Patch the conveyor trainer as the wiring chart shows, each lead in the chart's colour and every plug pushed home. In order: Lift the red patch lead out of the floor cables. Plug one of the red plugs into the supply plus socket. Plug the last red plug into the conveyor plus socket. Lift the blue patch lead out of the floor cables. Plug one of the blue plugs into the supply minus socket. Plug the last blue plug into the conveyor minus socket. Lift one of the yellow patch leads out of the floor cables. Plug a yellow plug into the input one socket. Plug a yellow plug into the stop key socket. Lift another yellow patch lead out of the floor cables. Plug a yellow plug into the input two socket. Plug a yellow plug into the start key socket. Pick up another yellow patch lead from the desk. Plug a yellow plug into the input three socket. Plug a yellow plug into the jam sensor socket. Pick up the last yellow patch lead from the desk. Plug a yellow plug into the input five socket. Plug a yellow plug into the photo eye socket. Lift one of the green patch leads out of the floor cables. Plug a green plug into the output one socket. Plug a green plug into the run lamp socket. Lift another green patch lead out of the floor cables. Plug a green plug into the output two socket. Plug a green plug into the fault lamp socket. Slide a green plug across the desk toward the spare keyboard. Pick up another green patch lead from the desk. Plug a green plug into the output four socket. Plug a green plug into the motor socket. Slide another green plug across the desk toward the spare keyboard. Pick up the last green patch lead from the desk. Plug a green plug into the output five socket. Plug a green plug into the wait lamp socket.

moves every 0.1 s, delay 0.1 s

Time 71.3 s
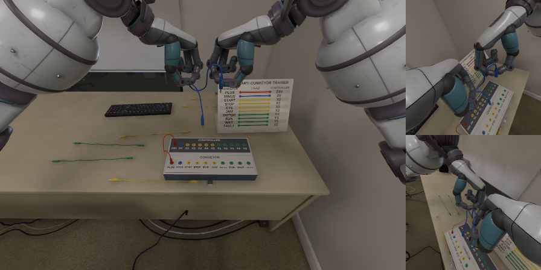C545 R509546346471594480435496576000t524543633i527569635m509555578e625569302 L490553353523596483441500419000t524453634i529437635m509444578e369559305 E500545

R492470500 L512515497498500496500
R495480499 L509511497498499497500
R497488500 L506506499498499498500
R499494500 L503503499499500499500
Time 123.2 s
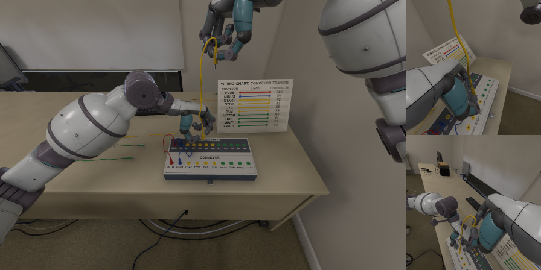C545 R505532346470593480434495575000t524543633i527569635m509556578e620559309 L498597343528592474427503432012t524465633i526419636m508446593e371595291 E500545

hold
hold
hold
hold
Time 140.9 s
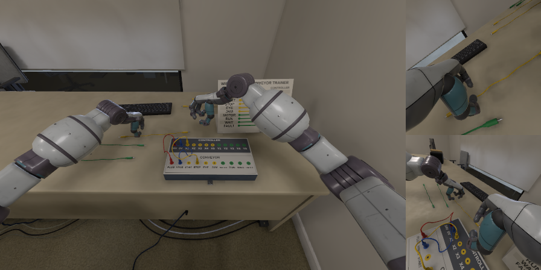C545 R495609383468592477435497576012t524535633i526581635m509554593e608597301 L411649405501600499500499400012t524465633i526419635m509445593e359596276 E500545

R546487490501502497500e535489483 L501502500
R550493487501502497500e537491478
R552495487501503497500
R553495488501503497500 L500499500
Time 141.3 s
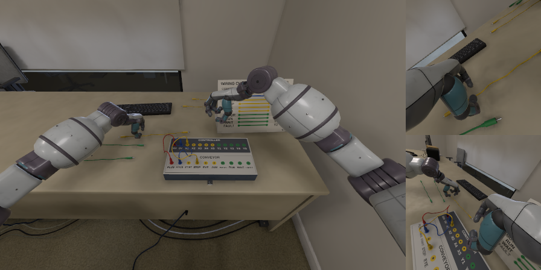C545 R515605378471594481438497579012t524535633i526581635m509554593e623593292 L411650405501600500500500400012t524465633i526419635m509445593e359596275 E500545

R553496487500502496500
R553496487501502496500
R552496487501503496500
R551496487500503497500
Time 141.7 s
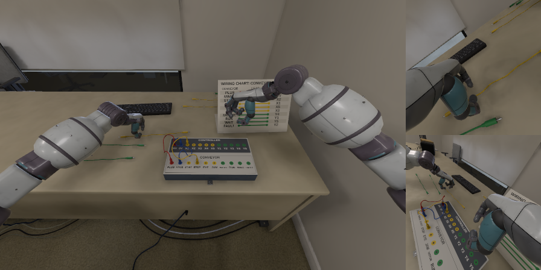C545 R534604374475595483441499581012t524535633i526581635m509554593e634590283 L411650405501600500500500400012t524465633i526419635m509445593e359596275 E500545

R547496488500502497500
R540497490501501497500
R527498494501501498500e516487483
R517499496500501498500
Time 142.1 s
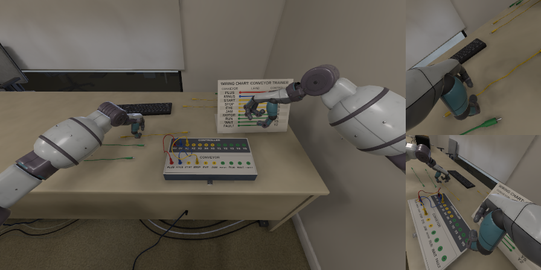C545 R553602369478596486443499582012t524535633i526581635m509554593e645584271 L411650405501600500500500400012t524465633i526419635m509445593e359596276 E500545

hold
R502500500
hold
hold
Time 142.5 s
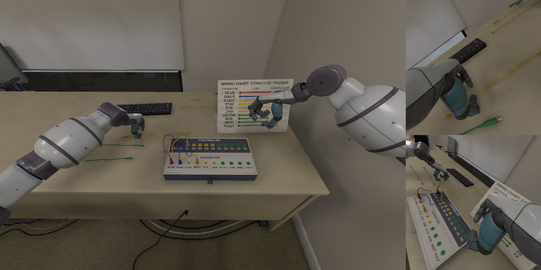C545 R556602369479597485444500583012t524535633i526581635m509554593e648582268 L411650405501600500500500400012t524465633i526419635m509445593e359597276 E500545

hold
L500501500
L500503500
L500506500
L500506500500500501500
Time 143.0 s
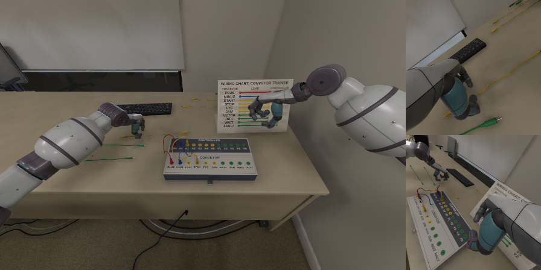C545 R556602369479597485444500583012t524535633i526581635m509554593e648582268 L411651405501600500500500400012t524465633i526419635m509445593e359597276 E500545

L500506500
L500505500
L500506500
L500506500
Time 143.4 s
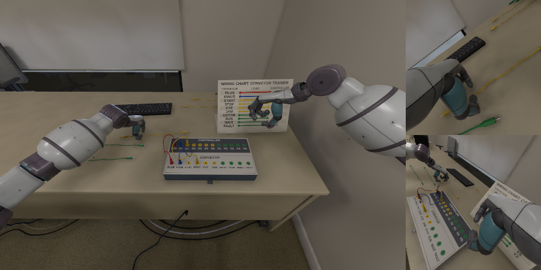C545 R556602369479597485444500583012t524535633i526581635m509554593e648582268 L411653406500600500500500400012t524465633i526419635m509445593e360598275 E500545

L500506500
L499505500
L500505500
L500505500
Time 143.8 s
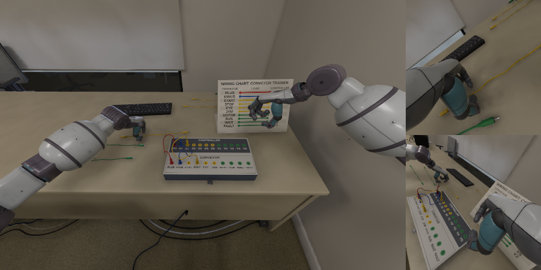C545 R556602369479597485444500583012t524535633i526581635m509554593e648582268 L411655406500600500500500400012t524465633i526419635m509445593e360598275 E500545

L500505500
L499505500
L500505500
L500506499
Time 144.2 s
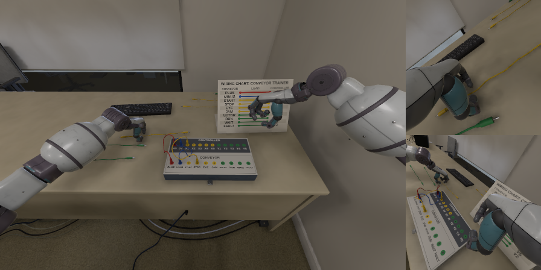C545 R556602369479597485444500583012t524535633i526581635m509554593e648582268 L411657406500600500500500400012t524465633i526419634m509445593e361599275 E500545

L500500500i500499501
hold
L500500500i500499501
Li500500501
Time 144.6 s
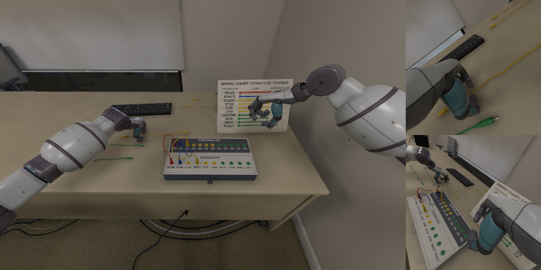C545 R556602369479597485444500583012t524535633i526581635m509554593e648582268 L411657406500600500500500400012t524465633i526419635m509445593e361599275 E500545

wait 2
Lt500498500i500502500
Lt500496500i500505500
Lt500496500
Lt500497500i501505500
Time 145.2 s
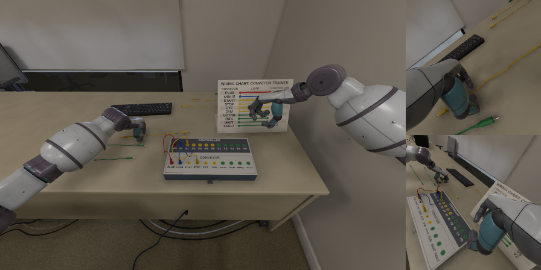C545 R556602369479597485444500583012t524535633i526581635m509554593e648582268 L411657406500600500500500400007t524461633i526423635m509445593e361599275 E500545

Li501505500
Lt500498500
Lt500497500i500504501
Lt500496500i500504501
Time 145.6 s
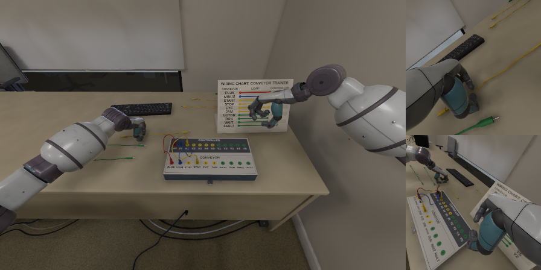C545 R556602369479597485444500583012t524535633i526581635m509554593e648582268 L411657406500600500500500400002t524459633i527428635m509445593e361599275 E500545

Lt500496500i500504501
Lt500496500i501505500
Lt500496500
Lt500496500i500503500
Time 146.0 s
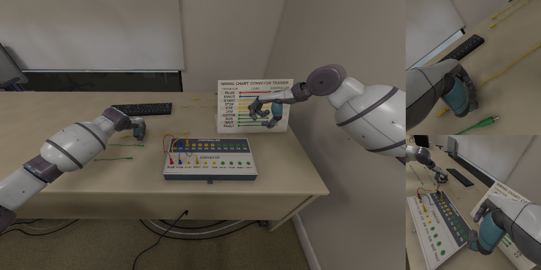C545 R556602369479597485444500583012t524535633i526581635m509554593e648582268 L411657406500600500500500400000t524454633i528434635m509445593e361599275 E500545

L500501500t500496500i500502500
Lt500495499i500504499
Lt500495499
Lt500499499i500501500
Lt500497498i500503499m500500499
Lt501495497i501505498m500501496
hold
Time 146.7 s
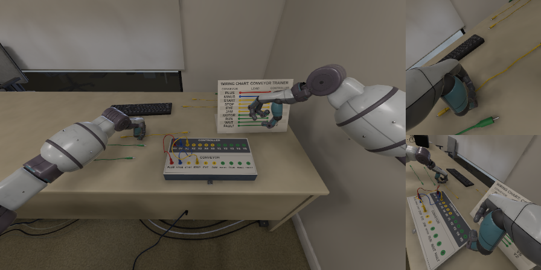C545 R556602369479597485444500583012t524535633i526581635m509554593e648582268 L411657406500600500500500400000t524452634i528435636m509446592e361599275 E500545

Li501504498m500500496
L500500499m500500496
L501498499m500500496
L502494500500501500500m500500496
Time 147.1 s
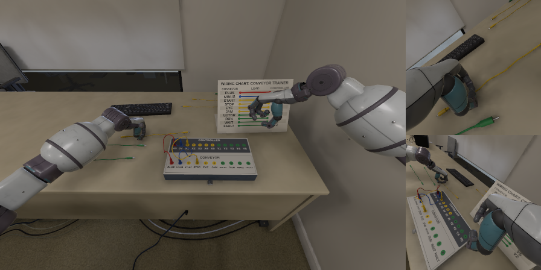C545 R556602369479597485444500583012t524535633i526581635m509554593e648582268 L411657405500600500500500400000t524452634i528435636m509446586e360599275 E500545

L504489501m500500496
L506484501500501500500m500500496
L510480500500502500500m500500496
L513475500500503500500m500499497
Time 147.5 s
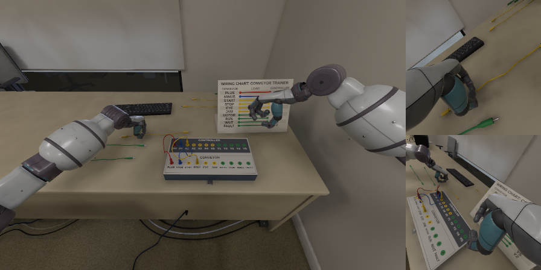C545 R556602369479597485444500583012t524535633i526581635m509554593e648582268 L412653406500600500499500400000t524452634i528435636m509446582e360598276 E500545

L517470501500503500500
L521464501500503500500m500499499
L525461501499504500500
L527457501499504500500e504486517
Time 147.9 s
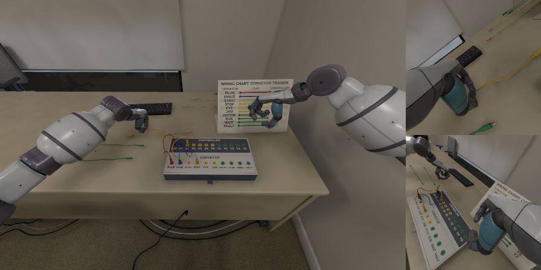C545 R556602369479597485444500583012t524535633i526581635m509554593e648582268 L419641405500600500495500400000t524452634i528435636m509445579e361596279 E500545

L529455501500505500500
L531453501500505500500
L532453500499505500500
L532452500499506500500
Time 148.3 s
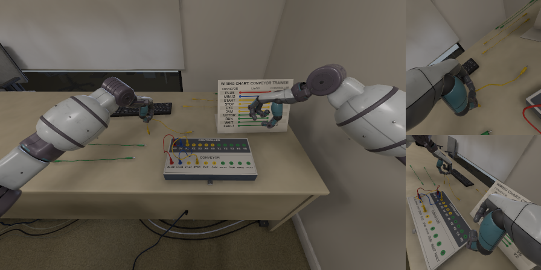C545 R556602369479597485444501583012t524535633i526581635m509554593e648582268 L431622406499600501488501401000t524452634i528435636m509445579e363590286 E500545

L532453501500506499500
L531453501500505499500e514483523
L530453501499505500500e514480524
L528451501499506500500
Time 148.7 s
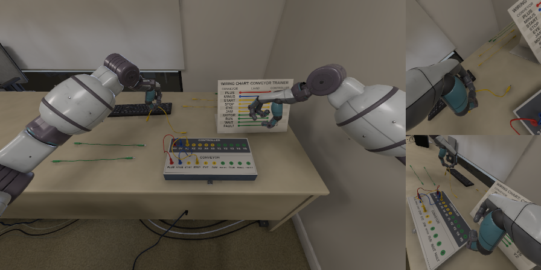C545 R556602369479597485444501583012t524535633i526581635m509554593e648582268 L445600405500600500480500402000t524452634i528435636m509445579e370582298 E500545

L526452500500506500500
L523450500500505500500
L519449500500505500500
L515447501500505499500
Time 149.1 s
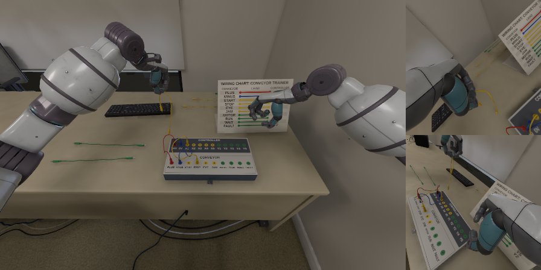C545 R556602369479597485444501583012t524535633i526581635m509554593e648582268 L455583405499600500473500404000t524452634i528435636m509445579e375576305 E500545

L512447500500505499500e511472517
L510449498499506500500
L510451495499506500500
L510455491500505500500
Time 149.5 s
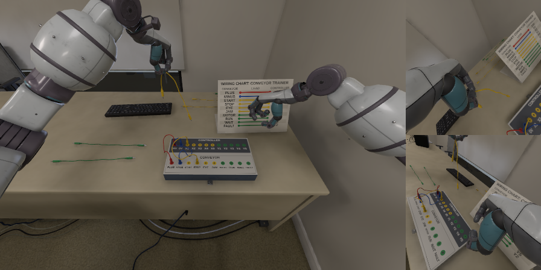C545 R556602369479597485444501583012t524535633i526581635m509554593e648582268 L461558405500600500464500407000t524452634i528435636m509445579e382563313 E500545

L511460486500505500500
L513465481500505500500
L516470476500506500500
L520477471500506500500
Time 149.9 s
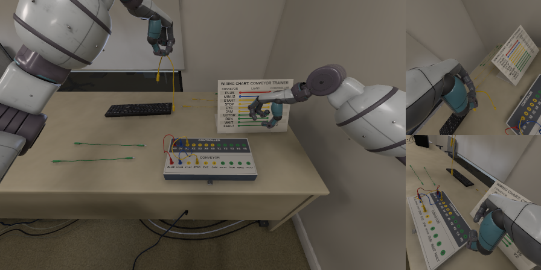C545 R556602369479597485444501583012t524535633i526581635m509554593e648582268 L465544399500600500458500409000t524452634i528435636m509445579e384557316 E500545

R499500500 L523482467499505500500e503492503
R497500499 L527487462499505500500e504495503
R492499498 L529491458499505500500e505498503
R484498496499500501500 L530495457499505499500e505499503
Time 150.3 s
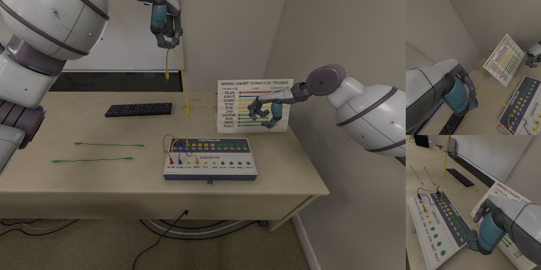C545 R555602368479597485444500583012t524535633i526581635m509554593e647582269 L475536383499600501451500413000t524452634i528435636m509445579e386554318 E500545

R474496494499500502500 L529496458499505499500e499489501
R463495491499500503500 L526497461499505500500e496485500
R455494489498500503500 L523496465499504500500
R450494487498500503500 L520498470499503499500
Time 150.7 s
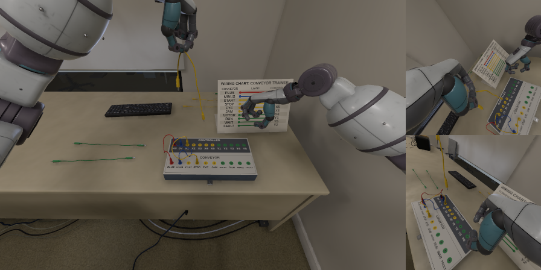C545 R543600365476596484444500583012t524535633i526581635m509554593e643585274 L486534366499600501445500417000t524452634i528435636m509445579e386550318 E500545

R448494487498500503500 L518498476499503499500e505496503
R447493487498500504500 L514499481499503500500e498488500
R451493488498500504500 L510498486e493485498
R459495489498500503500 L506499490e496491499
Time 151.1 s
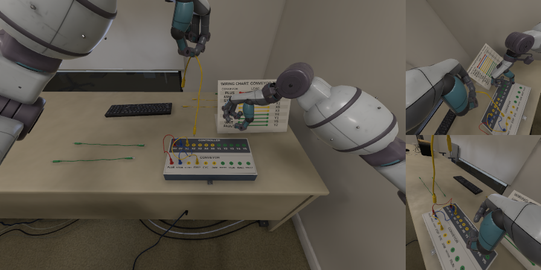C545 R524598361472594481444500583012t524535633i526581635m509554593e636589281 L493534357499600500442500419000t524452634i528435636m509445579e387547319 E500545

R469496492499500502500 L504499495500501499500e500497500
R480498495499500502500 Le498500499
R488499497
hold
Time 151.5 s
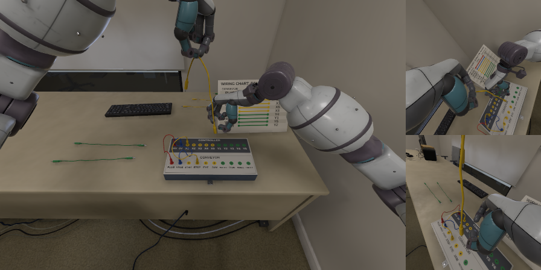C545 R509596357469593479444500583012t524535633i526581635m509554593e628592288 L495533355500600500441500419000t524452634i528435636m509445579e386545318 E500545

hold
hold
hold
hold
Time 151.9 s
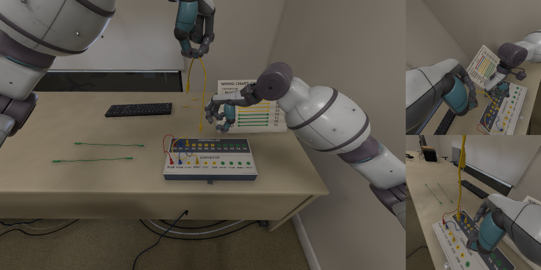C545 R508596357469593479444500583012t524535633i526581635m509554593e628592288 L495533355500600500441500419000t524452634i528435636m509445579e386545319 E500545

hold
hold
hold
hold
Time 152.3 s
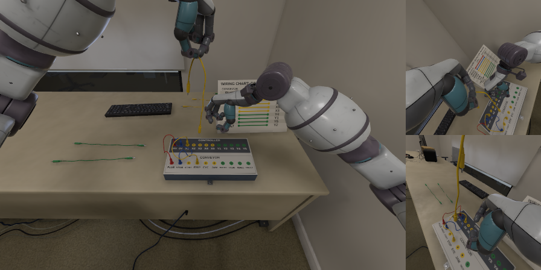C545 R508596357469593479444500583012t524535633i526581635m509554593e628592288 L495533355500600500441500419000t524452634i528435636m509445579e386545318 E500545

hold
hold
hold
hold
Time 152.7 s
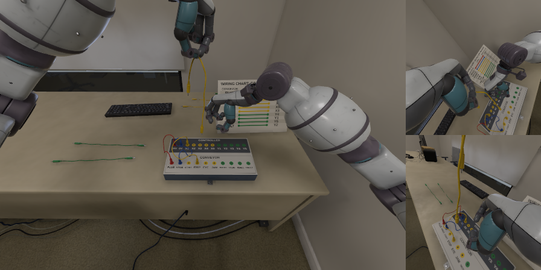C545 R508596357469593479444500583012t524535633i526581635m509554593e628592288 L495533355500600500441500419000t524452634i528435636m509445579e386545318 E500545

hold
hold
hold
hold
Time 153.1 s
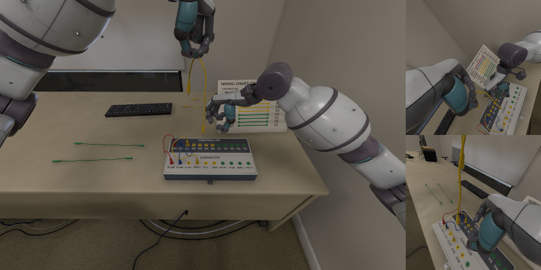C545 R508596357469593479444500583012t524535633i526581635m509554593e628592288 L495533355500600500441500419000t524452634i528435636m509445579e386545318 E500545

hold
hold
hold
hold
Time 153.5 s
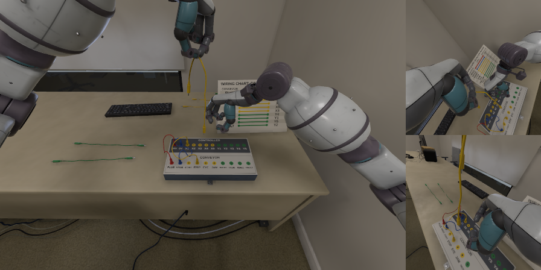C545 R508596357469593479444500583012t524535633i526581635m509554593e628592288 L495533355500600500441500419000t524452634i528435636m509445579e386545318 E500545

hold
hold
hold
hold
